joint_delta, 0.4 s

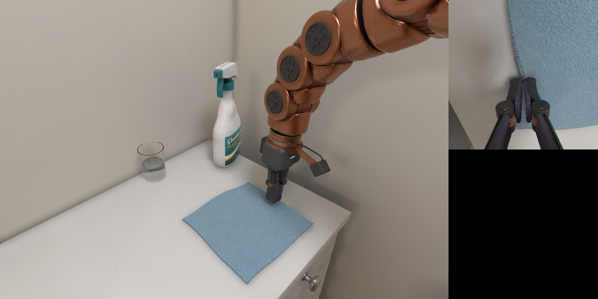R joints -42 14 14 19 -18 20 -9, 542 276 889, -5 7 -100, -64 76 9, 3. Torso joints 583. Camera 42 389 1326, 84 0 -54, -1 -100 -1

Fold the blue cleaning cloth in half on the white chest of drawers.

R498496483502502502528502
